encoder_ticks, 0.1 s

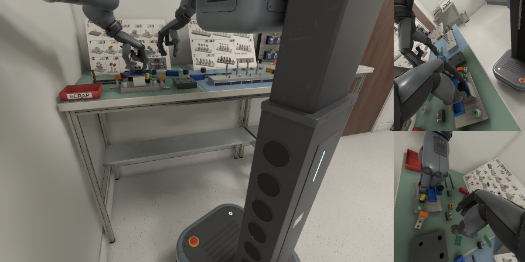R joints 94 60 -98 111 -116 42 -122, 509 -28 987, 0 0 -100, 88 47 0, 36, tips 17 20 124, 26 73 125, 6 73 125, -13 40 66. L joints 50 62 -56 106 107 -68 -61, 499 129 943, -1 1 -100, 26 97 1, 13, tips 16 -27 123, 26 -69 125, 6 -44 66, -13 -40 59. Torso joints 710. Base. Camera -278 454 1104, 68 -55 -48, -63 -78 1
3113,2734,934,3314,729,2531,663,36,17,20,124,26,73,125,6,73,125,-13,40,66,2622,2750,1416,3253,3268,1276,1358,13,16,-27,123,26,-69,125,6,-44,66,-13,-40,59,710,0,0,2048

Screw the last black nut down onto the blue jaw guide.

3113,2733,934,3313,729,2531,663,37,17,21,124,26,73,125,6,74,125,-13,40,66,2565,2844,1401,3391,3102,1475,1717,15,16,-25,124,25,-69,125,6,-44,70,-13,-40,62,710,0,0,2048
